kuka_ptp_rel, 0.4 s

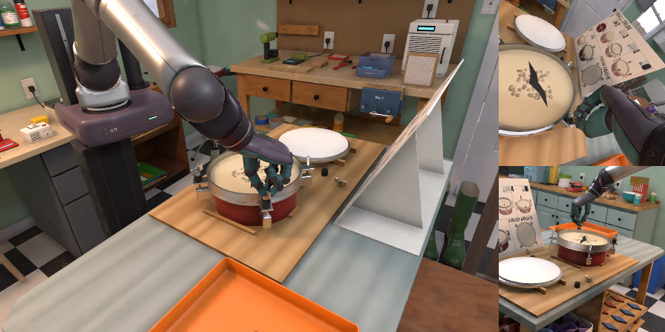R joints 11 51 9 66 35 59 -95, 665 46 122, 0 0 -100, 33 95 0, 0, tips 15 38 123, 24 51 125, 6 53 124, -10 40 63, -21 39 57. Torso joints 755. Base. Camera 1024 -319 469, -64 58 -50, 69 72 -5

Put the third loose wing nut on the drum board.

PTP_REL {A1 -0.01, A2 -0.67, A3 -0.04, A4 -0.15, A5 -0.17, A6 0.66, A7 0.55}
SET_thumb({thumb_x 0.0, thumb_y -1.9, thumb_z 0.4})
SET_ring({ring_x -0.2, ring_y -0.1, ring_z -4.1})
SET_little({little_x -0.5, little_y 0.6, little_z -2.8})
